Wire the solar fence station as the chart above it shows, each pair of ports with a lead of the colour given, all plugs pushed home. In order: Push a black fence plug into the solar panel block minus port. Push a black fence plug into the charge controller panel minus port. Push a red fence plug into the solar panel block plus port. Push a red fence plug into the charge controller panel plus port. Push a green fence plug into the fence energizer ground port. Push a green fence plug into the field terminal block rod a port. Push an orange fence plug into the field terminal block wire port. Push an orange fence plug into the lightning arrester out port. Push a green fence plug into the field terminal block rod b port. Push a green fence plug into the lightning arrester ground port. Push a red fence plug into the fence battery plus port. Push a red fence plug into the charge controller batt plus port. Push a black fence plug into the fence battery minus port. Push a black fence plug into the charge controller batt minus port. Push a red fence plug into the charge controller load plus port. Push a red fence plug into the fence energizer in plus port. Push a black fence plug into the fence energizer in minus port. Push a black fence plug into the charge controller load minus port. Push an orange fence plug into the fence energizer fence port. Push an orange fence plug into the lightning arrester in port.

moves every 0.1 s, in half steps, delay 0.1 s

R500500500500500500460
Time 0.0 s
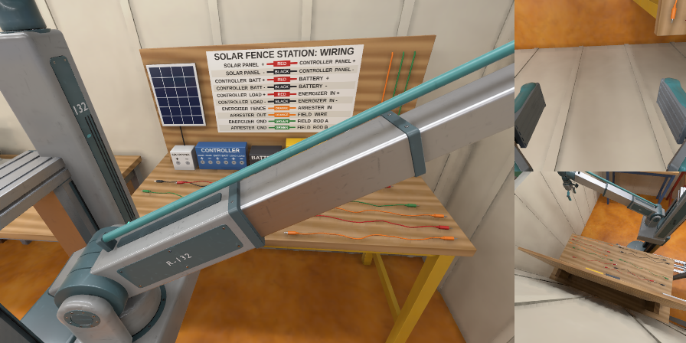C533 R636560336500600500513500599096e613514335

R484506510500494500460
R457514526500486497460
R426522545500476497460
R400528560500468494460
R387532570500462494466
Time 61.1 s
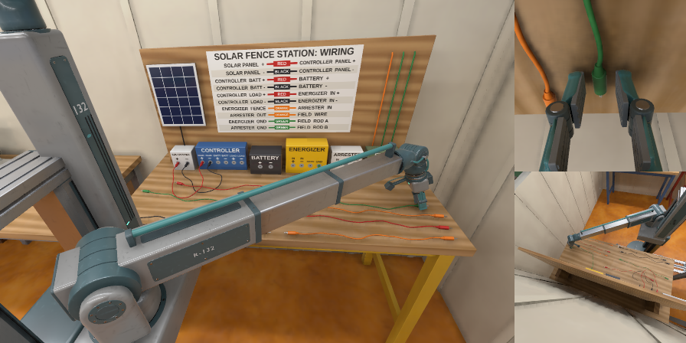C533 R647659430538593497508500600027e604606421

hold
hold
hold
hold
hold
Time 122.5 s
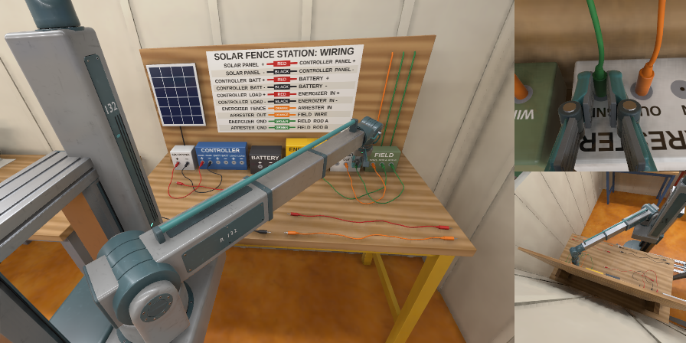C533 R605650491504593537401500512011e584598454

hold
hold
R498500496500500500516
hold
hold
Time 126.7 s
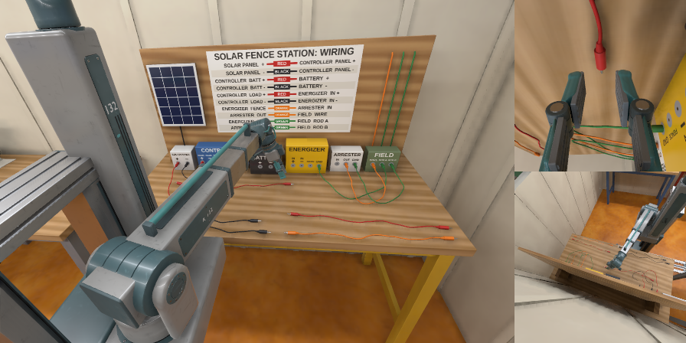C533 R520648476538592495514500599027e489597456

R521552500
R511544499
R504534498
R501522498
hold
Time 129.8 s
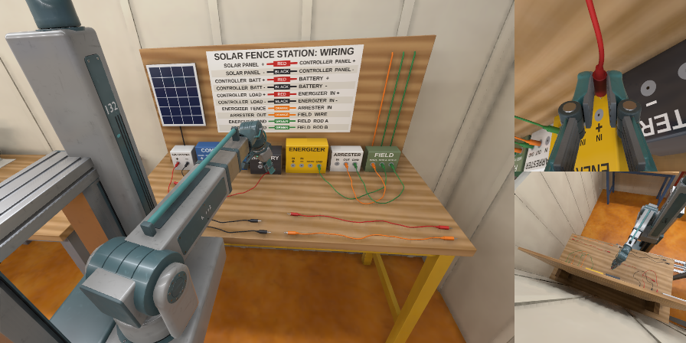C533 R505643477528593526433500574011e481592440

R460500501500448500500
R461498503500448500500
R462500505500448500500
R466504513500448500500
R471512522500448500500
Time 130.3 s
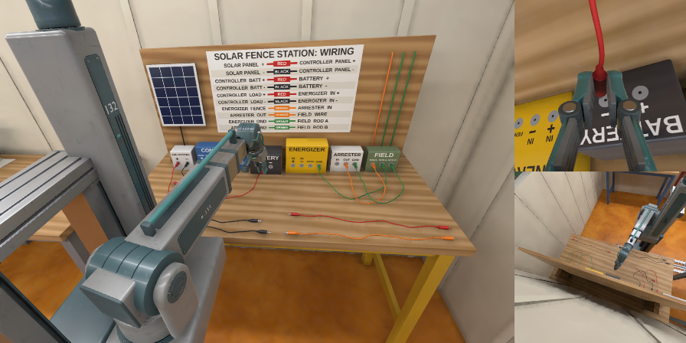C533 R497643478517592534411500545011e479592436

R479524540502452501500
R488532552502458501500
R496532551500468500500
R501526543500476500500
R501518527
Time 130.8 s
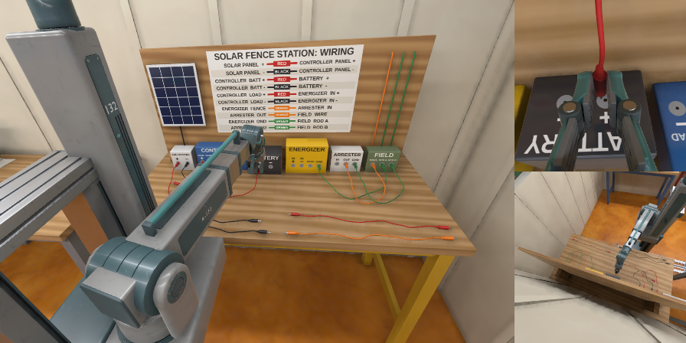C533 R494648486506592538401500516011e481596441

hold
hold
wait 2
R500500506
R501500508
R501500514
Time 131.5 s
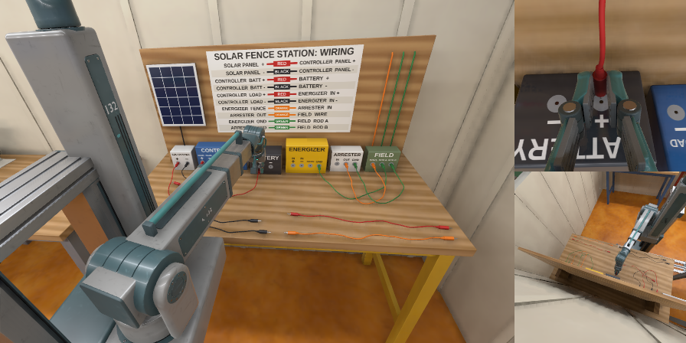C533 R494650489504592538401500512011e482598444

R503500515
R503500515
R503500515
R503500513
hold
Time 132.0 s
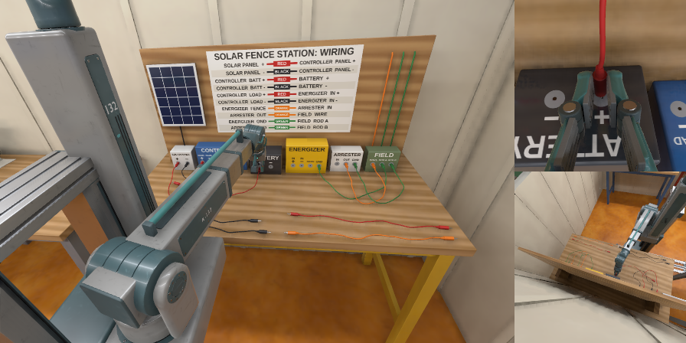C533 R494650491504592538401500512011e483598447

hold
hold
R502500510
R503500515
R505502522
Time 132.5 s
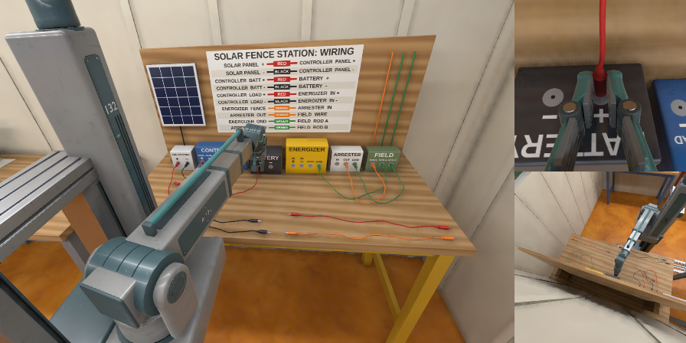C533 R495650493504593538401500512011e483598448

R504502524
R504502524
R503502518
R502500504
R502500494
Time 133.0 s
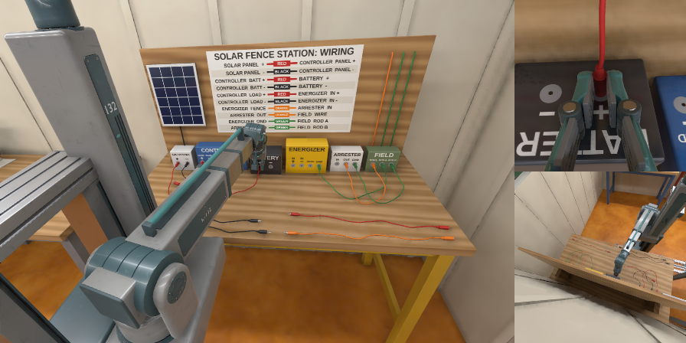C533 R495650494504593537401500512011e483598451

hold
R501498493
hold
hold
R501498493498500499516
hold
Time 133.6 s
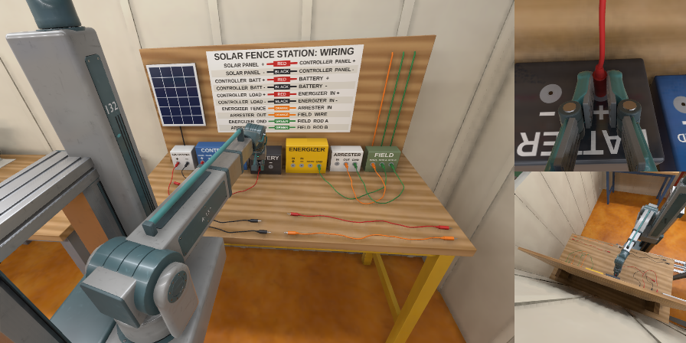C533 R495650494504592538401500512011e483598449

hold
hold
hold
hold
R497486495500496500500
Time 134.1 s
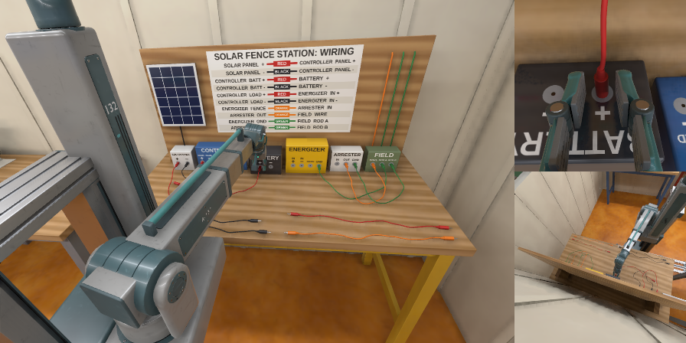C533 R495650493505593538401500512027e483598449

R494464482500492500500
R473446473500482500500
R441442471500470500500
R406456476500460500500
R379476485500454500500
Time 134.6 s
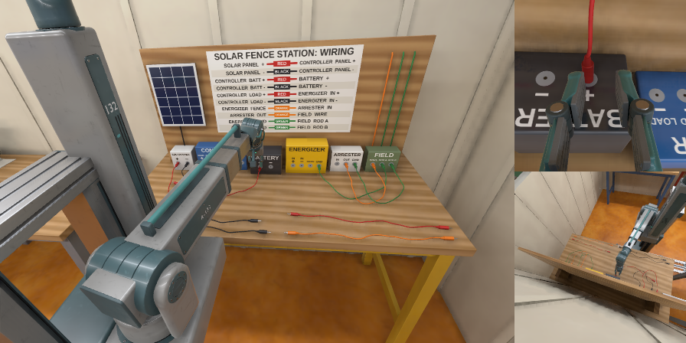C533 R489642490501592538400500501027e481592445

R364492491499452502500
R359498494499452502500
R357502493499452502500
R358502488502452501500
R360502487502452501500
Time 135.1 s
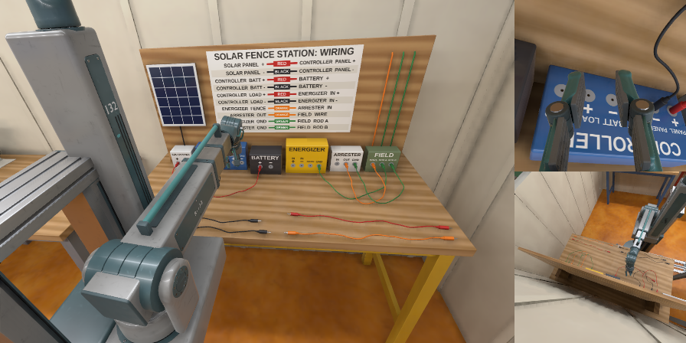C533 R462640488488593535405500468027e465590443

R358504485502452501500
R357504487499452502500
R357506487499452502500
R357504490499452502500
R359504491500452500500
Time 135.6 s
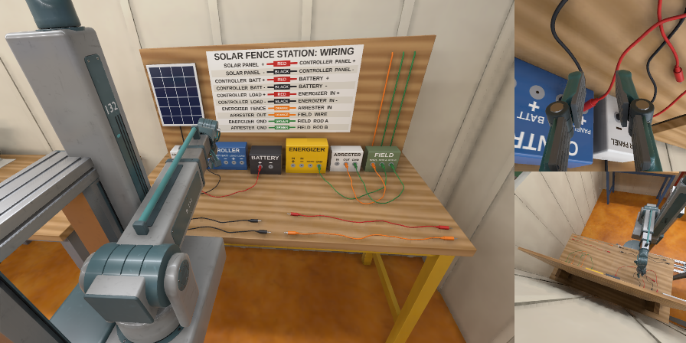C533 R433641485477593530421500439027e446590443

R360508492500452500500
R366516492500454500500
R385528494500458503500
R412542496500466503500
R444542498500476503500
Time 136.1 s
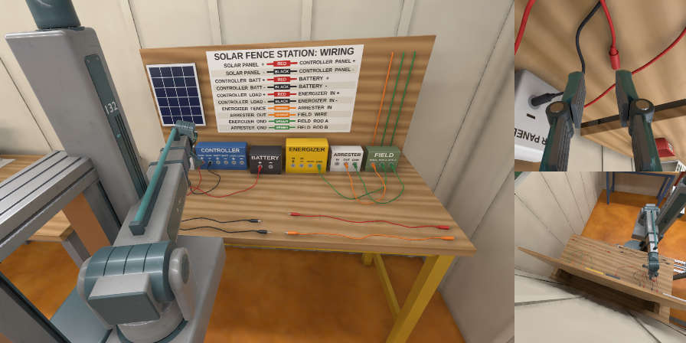C533 R406644484469593521445500417027e427592446

R472530500
hold
R497504500500498500500
hold
R500500500
R499504502
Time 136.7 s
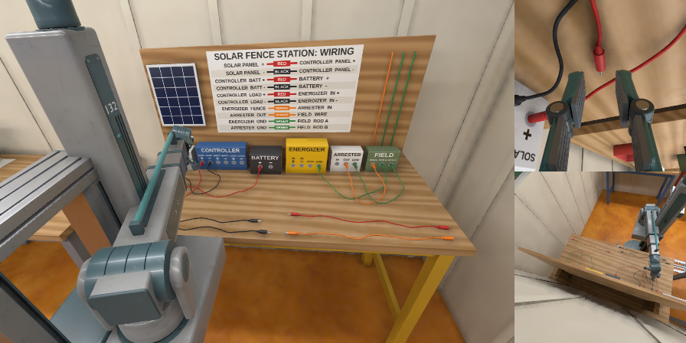C533 R401649484467592519451500413027e422597448

R489520507500496500500
R481536513500494500500
R477546515500492500500
R481546513
R489540507500496500500
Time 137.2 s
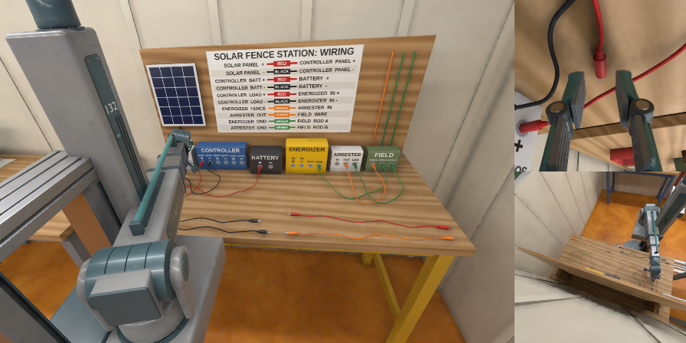C533 R398654486466593517454500411027e421601450

R496530502
R500520500
R500510500
hold
R500500500500500500472
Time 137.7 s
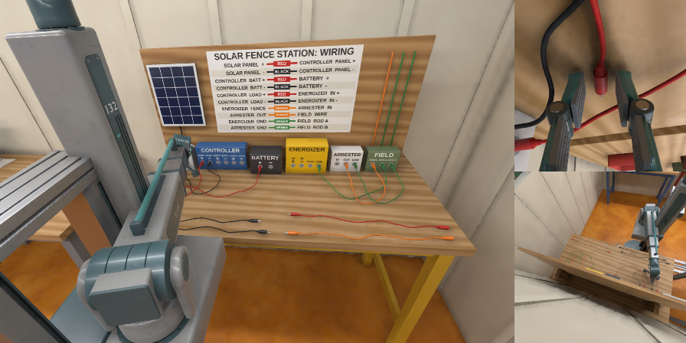C533 R398659486466592517455500411028e420606452

hold
hold
hold
hold
hold
hold
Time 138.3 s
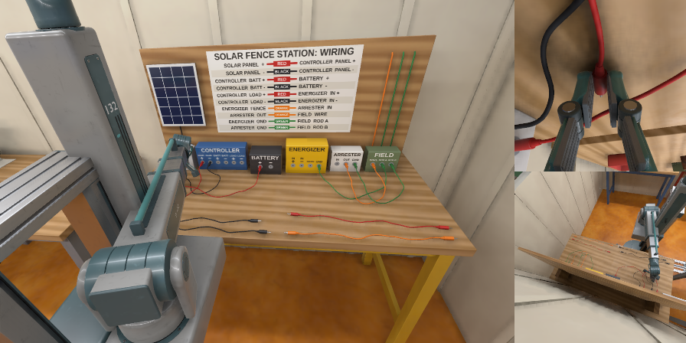C533 R398659486466592517455500411012e420606452

hold
hold
hold
R506468502500508500500
R513436506500516500500
R529416509500530500500
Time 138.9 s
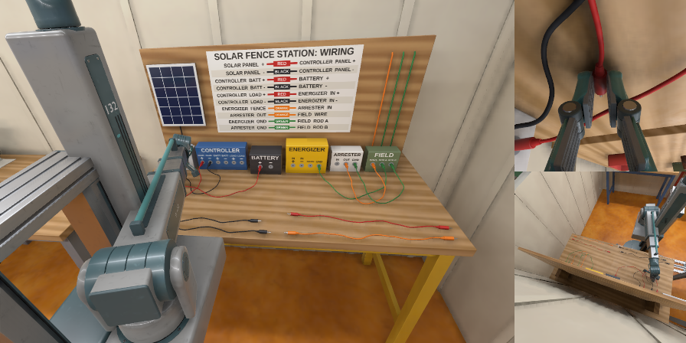C533 R398658486466592517455500411011e420605451

R543418510500540500500
R559442510500548500500
R569466511500552500500
R575484510500552500500
R576492509500552500500
